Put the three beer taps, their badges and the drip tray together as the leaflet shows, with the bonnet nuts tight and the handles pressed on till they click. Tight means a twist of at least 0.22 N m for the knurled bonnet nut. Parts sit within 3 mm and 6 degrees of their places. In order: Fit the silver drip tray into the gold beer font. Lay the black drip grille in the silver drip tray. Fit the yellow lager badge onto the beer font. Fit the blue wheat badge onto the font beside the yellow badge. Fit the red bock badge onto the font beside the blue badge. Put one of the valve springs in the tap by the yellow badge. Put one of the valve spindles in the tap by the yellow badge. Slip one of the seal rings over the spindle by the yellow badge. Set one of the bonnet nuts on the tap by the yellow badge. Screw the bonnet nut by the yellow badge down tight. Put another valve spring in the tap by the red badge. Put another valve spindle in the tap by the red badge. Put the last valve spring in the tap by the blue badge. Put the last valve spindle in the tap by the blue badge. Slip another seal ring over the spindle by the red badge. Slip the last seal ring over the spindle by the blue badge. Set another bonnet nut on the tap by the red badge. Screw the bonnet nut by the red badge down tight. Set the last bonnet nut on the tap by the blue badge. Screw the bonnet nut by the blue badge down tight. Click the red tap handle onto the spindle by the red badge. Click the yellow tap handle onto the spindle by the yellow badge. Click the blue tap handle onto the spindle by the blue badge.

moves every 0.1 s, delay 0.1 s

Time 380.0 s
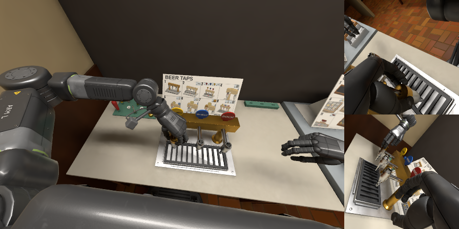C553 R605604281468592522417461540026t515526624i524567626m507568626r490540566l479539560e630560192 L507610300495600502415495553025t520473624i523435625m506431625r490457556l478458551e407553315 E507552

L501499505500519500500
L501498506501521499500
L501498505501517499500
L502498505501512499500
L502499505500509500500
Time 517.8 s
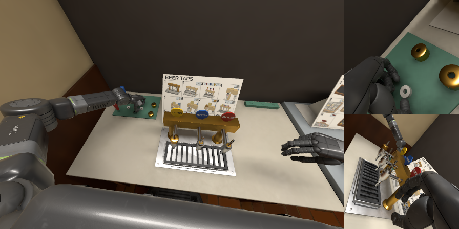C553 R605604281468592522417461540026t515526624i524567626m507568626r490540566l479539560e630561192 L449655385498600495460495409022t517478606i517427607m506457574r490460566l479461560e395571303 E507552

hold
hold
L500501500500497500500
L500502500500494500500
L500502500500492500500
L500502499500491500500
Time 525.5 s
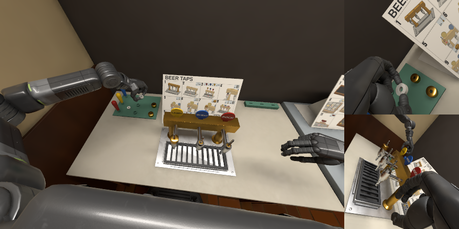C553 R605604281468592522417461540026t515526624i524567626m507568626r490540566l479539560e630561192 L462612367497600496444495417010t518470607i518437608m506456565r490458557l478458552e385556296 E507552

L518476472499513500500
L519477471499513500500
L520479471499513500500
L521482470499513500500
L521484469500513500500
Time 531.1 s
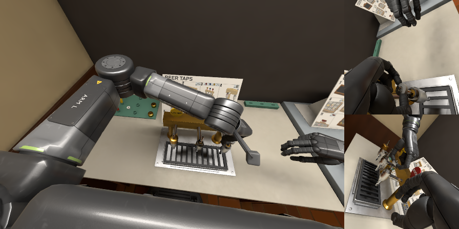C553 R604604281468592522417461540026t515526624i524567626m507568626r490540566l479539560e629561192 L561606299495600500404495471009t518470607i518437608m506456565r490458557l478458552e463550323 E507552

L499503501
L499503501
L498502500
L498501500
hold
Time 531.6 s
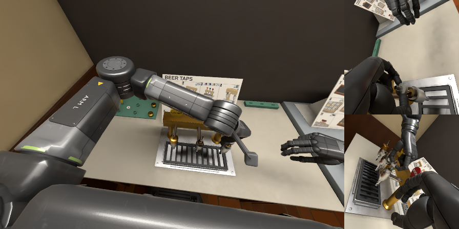C553 R604604281468592522417461540026t515526624i524567626m507568626r490540566l479539560e629561192 L561608299495600500404495471009t518470607i518437608m506456565r490457557l478458552e463551323 E507552

L499500501
hold
hold
L499498501t500498499i500504498
L499497501t500499500i500501500
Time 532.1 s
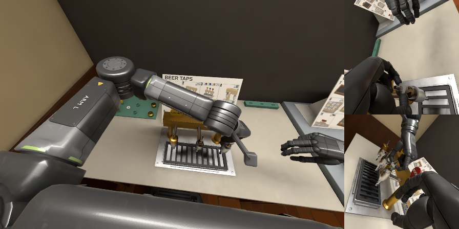C553 R604604281468592522417461540026t515526624i524567626m507568626r490540566l479539560e629561192 L561608299495600500404495471009t518470607i518437608m506456565r490457557l478458552e463551323 E507552

L499496501t500501500i500499500
L499496500t500502500i500499500
L499495500t500502500i500498500
L499496500t500503500i500498500
L499496500t499506500i499494499m500500502r500501501l500501501
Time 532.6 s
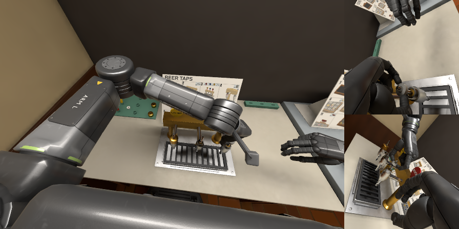C553 R604604281468592522417461540026t515526624i524567626m507568626r490540566l479539560e629561192 L561607299495600500404495471013t518473607i518434608m506456565r490457557l478458552e463550323 E507552

L499497500t499506500i499494499m500501505r500500503l500502504
L500497501i499495500m500501507r500500504l500500503
L500497501m500500506r500500504l500500503
Lm500500504r500500503l500500502
hold
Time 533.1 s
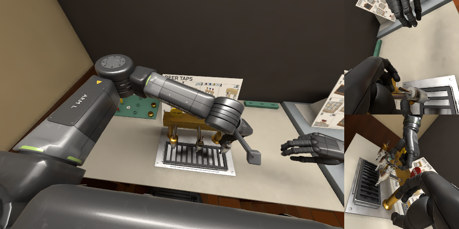C553 R604604281468592522417461540026t515526624i524567626m507568626r490540566l479539560e629561192 L561605299495600500404495471022t517479607i517428608m506456572r490458562l478459556e463550323 E507552

Lm500500501r500500502l500500502
Lm500500501
Ll501500501
L499495500r500502502l501501501
L499487501l501501501
L498480501r500501501
L496477502
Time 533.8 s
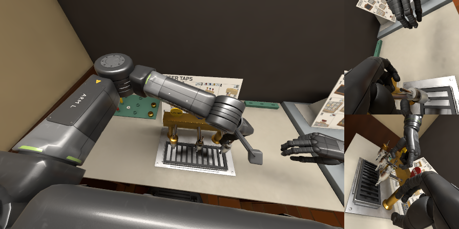C553 R604604281468592522417461540026t515526624i524567626m507568626r490540566l479539560e629561192 L561604299495600500404495471022t517479607i517428608m506457574r490460566l479461559e463548323 E507552

L487478504
L473480509499500500500
L462484513
L457488514498499500500
L457491513e456494500
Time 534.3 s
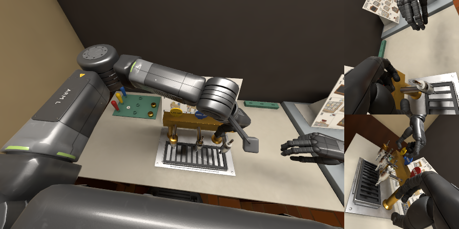C553 R604604281467592522417461540026t515526624i524567626m507568626r490540566l479539560e629561192 L552594302495600499404495471022t517479607i517428608m506457574r490460566l479461559e453544324 E507552

L459493512499498500500
L460494511500498500500
L460495510500498500500
L458495509500498501500
L459496510500497501500
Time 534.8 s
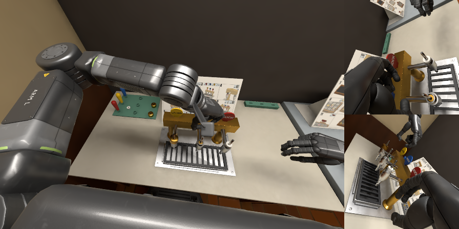C553 R604604281468592522417461540026t515526624i524567626m507568626r490540566l479539560e629561192 L533590308496600498405496468022t517479607i517428608m506457574r490460566l479461559e431543323 E507552

L460496510500497501500
L461498510500497500500
L461499511501496501500e460498482
Re500501500 L461499513501495501500
L460499516502494502500
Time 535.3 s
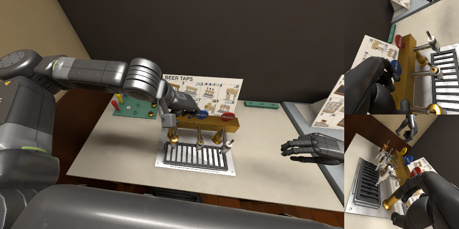C553 R604604281468592522417461540026t515526624i524567626m507568626r490540566l479539560e630561192 L513590313495600499407495463022t517479607i517428608m506457574r490460566l479461559e410544316 E507552

L458502517502494502500
L459500518502494501500
L462500518502494501500
L465500519502494502500
L467501521503493503500
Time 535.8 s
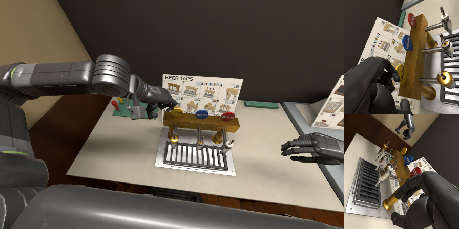C553 R605604281468592522417461540026t515526624i524567626m507568626r490540566l479539560e630561192 L494589321494600502411495454022t517479607i517428608m506457574r490460566l479461559e392545304 E507552

L470503523503492503500
L473506526503491503500e487501486
L480507522503492502500
L489504513
hold
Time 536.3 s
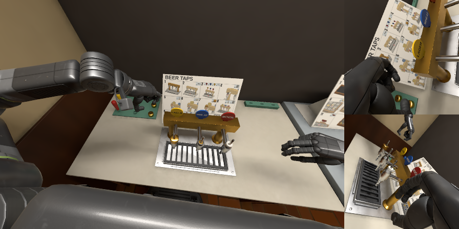C553 R605604281468592522417461540026t515526624i524567626m507568626r490540566l479539560e630561192 L479591333489599505419494442022t517479607i517428608m506457574r490460566l479461559e384546295 E507552

hold
hold
L492507513501496502500
L483513526503492503500
L477518534503490503500
L477518535504490503500
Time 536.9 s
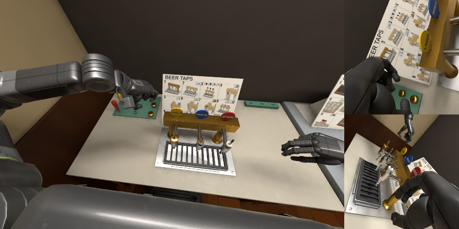C553 R605604281468592522417461540026t515526624i524567626m507568626r490540566l479539560e630561192 L475593338486599507422494437022t517479607i517428608m506457574r490460566l479461559e383547295 E507552

L478520534504490503500
L479521534504490503500
L478521532504490503500
L478519530504491504500e502504502
L477521528503491505500
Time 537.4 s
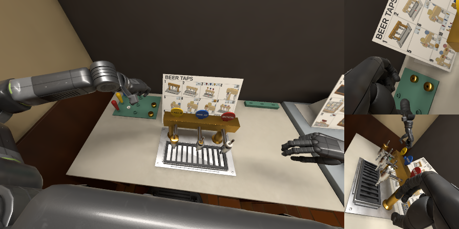C553 R605604281468592522417461540026t515526624i524567626m507568626r490540566l479539560e630561192 L464603355480597510434494425022t517479607i517428608m506457574r490460566l479461559e383552294 E507552

L477521527503491505500
L476523526503491504500
L476523526503491504500
L476524524503491505500
L476526522503491505500
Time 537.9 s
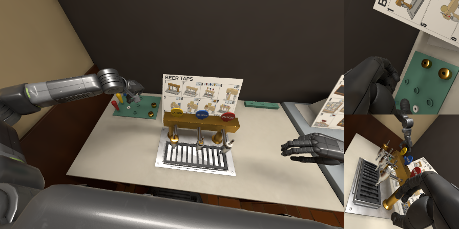C553 R605604281468592522417461540026t515526624i524567626m507568626r490540566l479539560e630561192 L451614369471595511447493415022t517479607i517428608m506457574r490460566l479461559e384555296 E507552

L477527521503491505500
L477526521503491504500
L476525521503493503500e505508504
L474526520502495503500
L474526519502496502500
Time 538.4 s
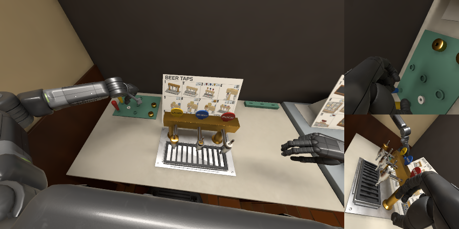C553 R605604281468592522417461540026t515526624i524567626m507568626r490540566l479539560e630561192 L439627379463592510461494408022t517479607i517428608m506457574r490460566l479461559e387560298 E507552

L475528517501496502500
L477530514501497502500
L480532510501497501500
L484532507
L488528505e505510502
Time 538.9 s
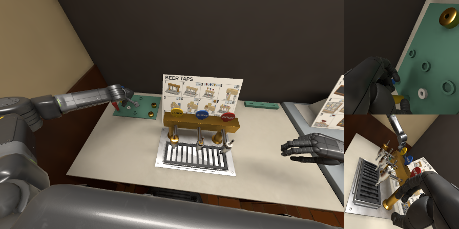C553 R605604281468592522417461540026t515526624i524567626m507568626r490540566l479539560e630561192 L427641387459591509467494406022t517479607i517428608m506457574r490460566l479461559e389566299 E507552

L492523503
L494517501
L497510500
hold
hold
